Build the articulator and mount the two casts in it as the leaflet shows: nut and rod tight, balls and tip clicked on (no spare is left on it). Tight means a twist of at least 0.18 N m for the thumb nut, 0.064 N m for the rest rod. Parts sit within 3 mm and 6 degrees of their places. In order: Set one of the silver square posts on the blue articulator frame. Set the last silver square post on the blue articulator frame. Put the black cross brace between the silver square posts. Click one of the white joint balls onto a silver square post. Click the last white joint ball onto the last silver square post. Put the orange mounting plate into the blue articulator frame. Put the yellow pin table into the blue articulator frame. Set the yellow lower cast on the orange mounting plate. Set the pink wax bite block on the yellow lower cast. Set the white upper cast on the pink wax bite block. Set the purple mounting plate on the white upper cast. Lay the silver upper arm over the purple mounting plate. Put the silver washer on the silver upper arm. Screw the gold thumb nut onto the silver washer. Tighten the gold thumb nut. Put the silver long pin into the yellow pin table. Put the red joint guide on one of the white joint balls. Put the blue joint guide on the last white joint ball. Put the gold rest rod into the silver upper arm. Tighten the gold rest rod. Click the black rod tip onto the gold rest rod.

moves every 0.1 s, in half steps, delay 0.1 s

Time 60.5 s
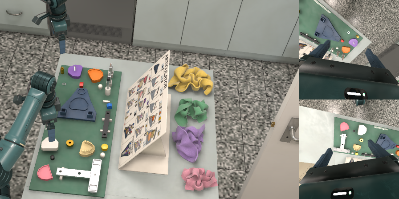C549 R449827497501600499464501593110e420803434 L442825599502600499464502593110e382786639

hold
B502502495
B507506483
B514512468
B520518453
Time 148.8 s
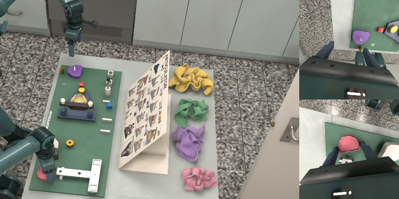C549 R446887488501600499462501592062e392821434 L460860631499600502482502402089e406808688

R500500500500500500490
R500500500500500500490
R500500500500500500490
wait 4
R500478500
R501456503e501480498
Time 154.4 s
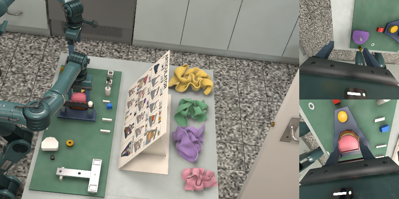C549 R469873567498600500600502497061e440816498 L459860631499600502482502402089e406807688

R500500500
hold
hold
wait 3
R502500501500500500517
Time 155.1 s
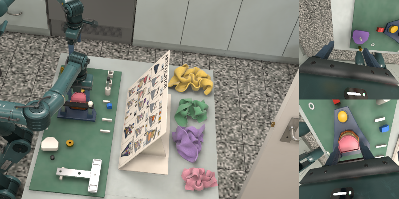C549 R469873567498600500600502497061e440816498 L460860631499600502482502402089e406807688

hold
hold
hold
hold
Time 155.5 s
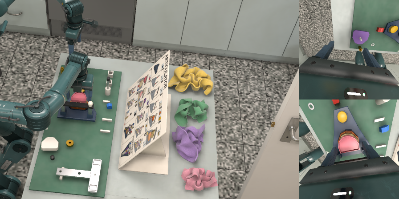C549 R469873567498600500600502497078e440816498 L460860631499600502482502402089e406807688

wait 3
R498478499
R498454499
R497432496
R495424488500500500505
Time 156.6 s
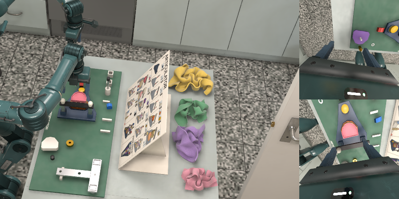C549 R464857557499600500600501499083e437808484 L460860631499600502482502402089e406807688

R465500413499496502500
R464500411499496502500
R465502413499494502500
R467502414499494502500
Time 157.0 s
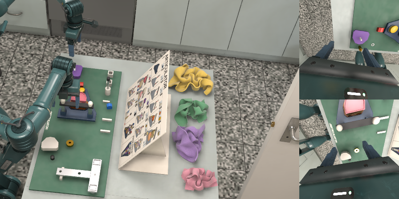C549 R457856538499600500600501502080e429809466 L460860631499600502482502402089e406807688

R464502415499494502500
R461504416499494502500
R466522425
R474542440500498500500
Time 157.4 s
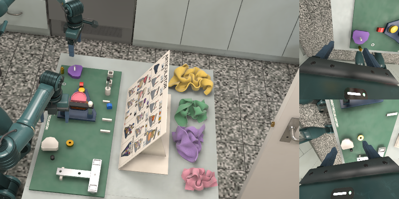C549 R449857520499600500600501506080e417811450 L460860631499600502482502402089e406807688

R485558468
R494562490
R500552500
R500538500
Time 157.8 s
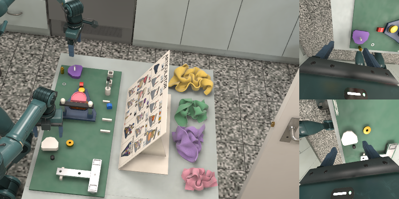C549 R446871514499600500600501507080e413817446 L460860631499600502482502402089e406807688

R500520500
hold
hold
hold
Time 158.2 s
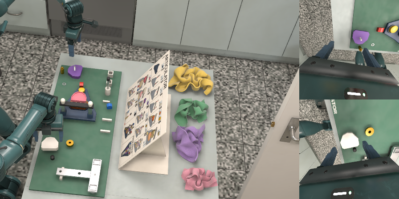C549 R446873514499600500600501507080e413818446 L460860631499600502482502402089e406807688

R502508501500498500503e502496501
R502518501
R502526501500500500496
R502532501
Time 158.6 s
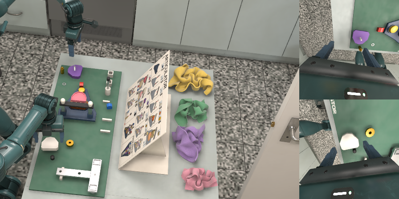C549 R446878514499600500600502508078e413819446 L460860631499600502482502402089e406808688

R502532501
R503528499500498500500
R501522498
R500514500
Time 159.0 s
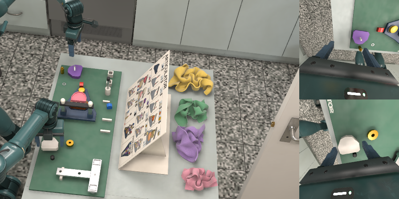C549 R447883514498600499600502509078e413821447 L460860631499600502482502402089e406807688

R500506500
R502502501
hold
hold
R500500500500500500460
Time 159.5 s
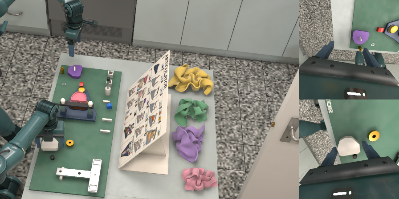C549 R447884514498600500600502508078e413822447 L460860631499600502482502402089e406808688

R500500500500500500460
R500500500500500500460
R500498500500500500460
R500500500500500500490
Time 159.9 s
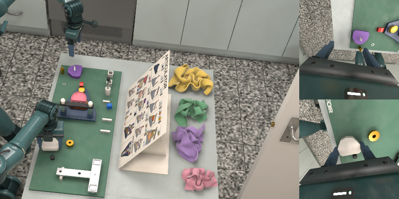C549 R447884514498600499600502508064e413822447 L460860631499600502482502402089e406808688

R500500500500500500490
R500500500500500500490
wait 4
R500480500
R500460500
R499438502
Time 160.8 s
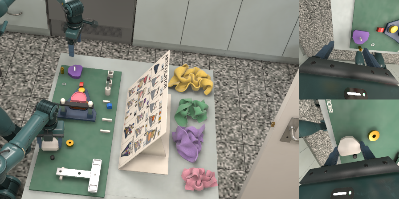C549 R447881514499600500600501508064e413820447 L460860631499600502482502402089e406808688

R501428503
R504422513
R510424530
R516436548e540464540
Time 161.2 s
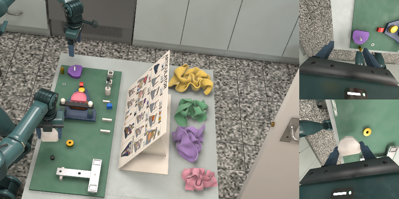C549 R448865516499600500600501508064e416814449 L460860631499600502482502402089e406808688

R522452563
R529462572
R533470577500502500500
R535484578501506498500
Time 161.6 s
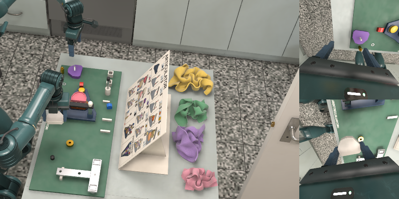C549 R454855532498600499600502508064e427808463 L460860631499600502482502402089e406808688

R535496578501506498500
R535502578501506498500
R534502580500508500500
R532500579500508500500
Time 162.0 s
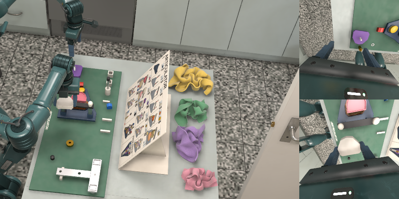C549 R461854549498600499600502502064e435807479 L460860631499600502482502402089e406808688

R532500579501506498500
R533508577501506498500
R529520568501506498500
R519540543
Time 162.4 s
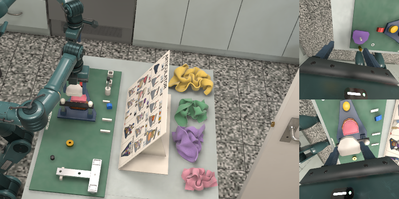C549 R467855564498600499600502498064e439807496 L460860631499600502482502402089e406808688

R510554521
R504548504
R500534500
R498516499
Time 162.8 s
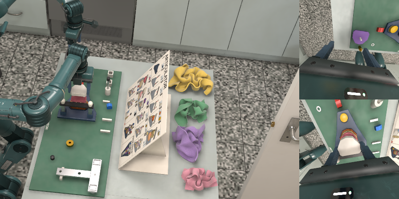C549 R469865568499600499600501497064e440812499 L460860631499600502482502402089e406808688

hold
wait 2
R500500500
R500502500500502500500
R499504502
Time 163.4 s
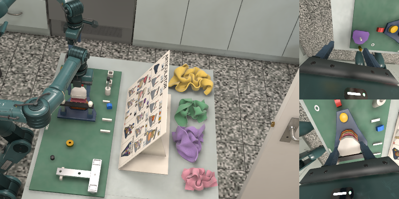C549 R469867568499600500600501497064e440813499 L460860631499600502482502402089e406808688

R499504502
R499504502
R499504502
R500504500
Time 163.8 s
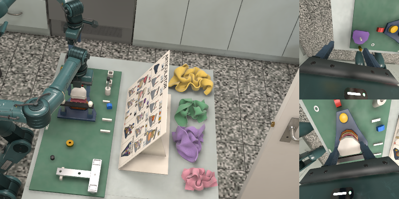C549 R469868568499600500600501497064e440813499 L460860631499600502482502402089e406808688

R500504500
R500506500
R500506500
R500506500
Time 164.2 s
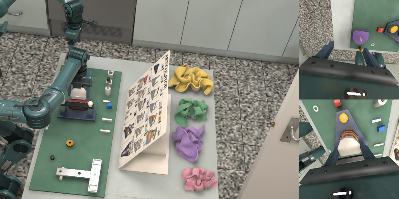C549 R469869568499600500600501497064e440814499 L460860631499600502482502402089e406808688

R500506500
R500500500
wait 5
R500500500500500500517
hold
hold
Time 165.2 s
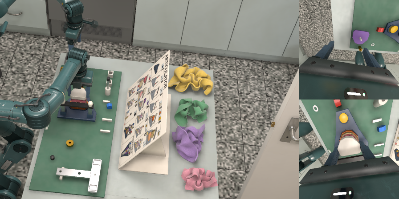C549 R469869568499600500600501497071e440814499 L460860631499600502482502402089e406808688

hold
hold
hold
R500480500
R499458497500500500470
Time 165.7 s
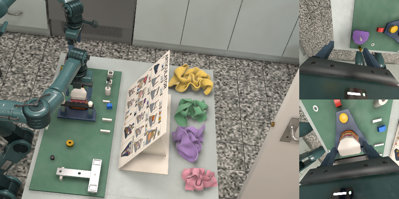C549 R469868568499600500600501497081e440813499 L460860631499600502482502402089e406808688

R501444489500496500500
R503446477500488500500
R508464457500478500500
R512488444499470502500
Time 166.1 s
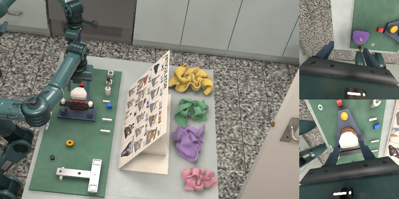C549 R469858565499600500600501503055e439808495 L460860631499600502482502402089e406808688

R513500437499466502500
R512502435500466500500
R511502434500466500500
R512500432500466500500
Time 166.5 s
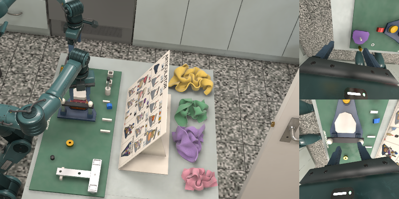C549 R472857550499600499595501531051e437809483 L460860631499600502482502402089e406808688

R511500434500466500500
R510500436500466500500
R509500437500466500500
R510498436499466502500 L500500500500500500503
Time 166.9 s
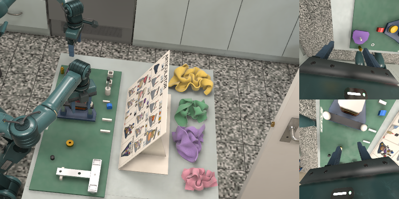C549 R474857538499600499586501551051e433810472 L460860631499600502482502402089e406808688

R511500434499466502500 L501502494500498500500
R513502433500466500500 L502504487
R512502436500466500500 L504506479500496500496
R512502436498466499500 L504506475500494500500
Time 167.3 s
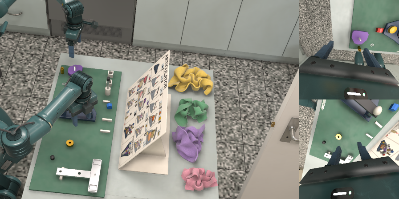C549 R477857524499600499570501571051e428811464 L460861629499600502483502401092e408808687

R513506433498464499500 L504508473500494500500
R515512429500466500500 L504508475500494500500
R513516428500466500500 L504508475500494500500
R512516430500466500500 L504508475500494500500
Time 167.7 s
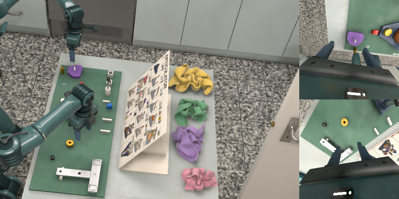C549 R479859510500600499549501587051e423812456 L461863624499600502488502401088e413808684

R511518429500466500500 L504512475500494500500
R511518429500466500500 L502516479500494500500
R512518430498466499500 L501522485
R512522435498466499500 L502524492
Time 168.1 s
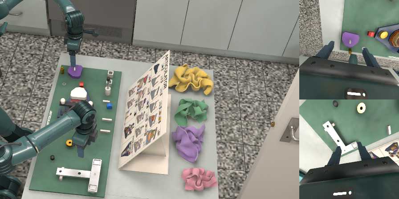C549 R481863495500600499525501597051e418814451 L461866619499600502492502400088e416809681

R508534453500472500500 L501524498
R504544470500480500500 L502522501
R501540489500488500500 L502518501
R501532498500492500500 L500512500
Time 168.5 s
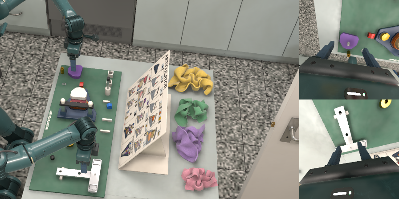C549 R483871486500600499507501600051e415818448 L462871619499600502492502400088e417810681

R502518501 L500506500
hold
L500500500
hold
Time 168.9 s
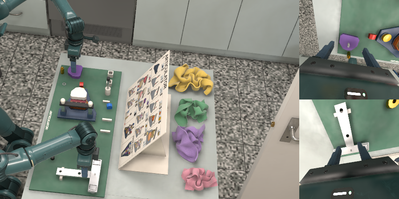C549 R483874486500600499504501600051e416819449 L462872619499600502492502400088e417811681

L500500500500500500503
L500508500
L499516502
L499524502
L499528502500500500503
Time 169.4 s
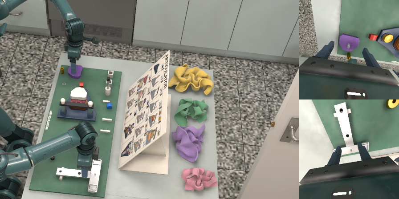C549 R483874486500600499504501600051e416819449 L462875619499600502492502400088e417812681

L497530501500500500503
L500530500500500500494
L500528500e504502497
L500522500
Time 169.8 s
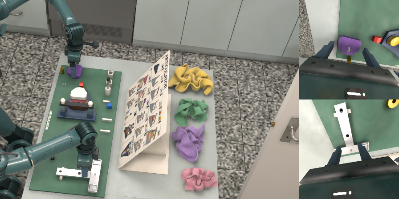C549 R483874486500600499505501600051e416818449 L461881619498600502492502400085e417814681

L500516500
L500514500
hold
hold
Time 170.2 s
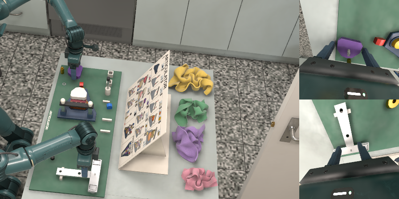C549 R483874486500600499505501600051e416818449 L461884619499600502492502400085e418814681

hold
L500500500500500500460
L499500502500500500460
L499500502500500500460
L500500500500500500460
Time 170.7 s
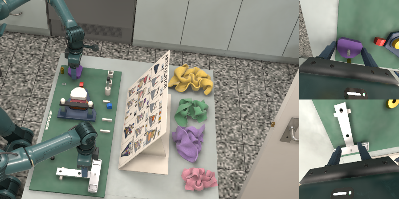C549 R483874486500600499505501600051e416818449 L461884619499600502492502400071e418814681

L500500500500500500490
L500500500500500500490
L500500500500500500490
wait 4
L502480501
L502458501
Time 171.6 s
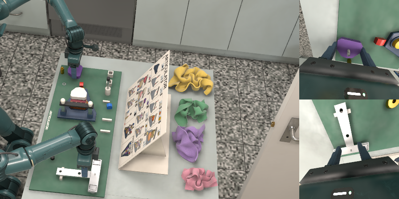C549 R483874486500600499505501600051e416818449 L462883619499600502492502400070e417814681

L502438496
L503430490500504500500
L504442484500514500500
L504460478500526500500
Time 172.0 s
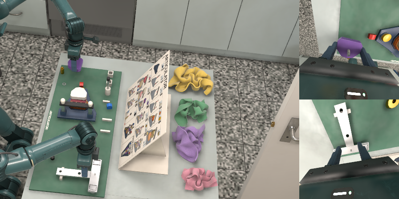C549 R483874486500600499505501600051e416818449 L462869617499600502488502401070e418810680

L504474473500532500500
L505478467500534500500
L505480467500534500500
L507480468500534500500e521482477
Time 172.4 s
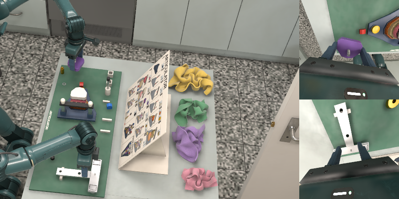C549 R483874486500600499505501600051e416818449 L463864610499600502463502407070e422808676

Re502496501 L507480468500534500500
L505480467500534500500
L507480468500534500500
L506484470500534500500
